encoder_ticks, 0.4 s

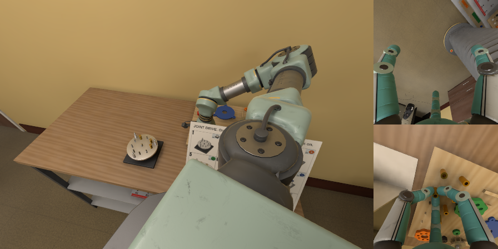R joints 82 95 -121 117 -127 65 -90, 243 -506 45, 0 0 -100, 17 -98 0, 8, tips 0 -12 146, 10 6 147, -10 6 147. L joints 112 60 -75 122 -119 146 -80, 346 291 429, 0 0 -100, 0 -100 0, 142, tips 0 82 147, 71 -41 147, -71 -41 147. Torso joints 487. Base. Head -58 48. Camera 66 -68 671, 35 -57 -74, -85 -53 0
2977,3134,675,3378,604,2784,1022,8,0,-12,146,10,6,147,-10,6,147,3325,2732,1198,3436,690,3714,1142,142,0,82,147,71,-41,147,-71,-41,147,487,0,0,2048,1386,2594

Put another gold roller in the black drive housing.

2982,3147,693,3390,604,2812,1004,0,0,-4,143,0,0,141,0,0,141,3325,2732,1199,3436,690,3715,1143,142,0,82,147,71,-41,147,-71,-41,147,487,0,0,2048,1387,2594
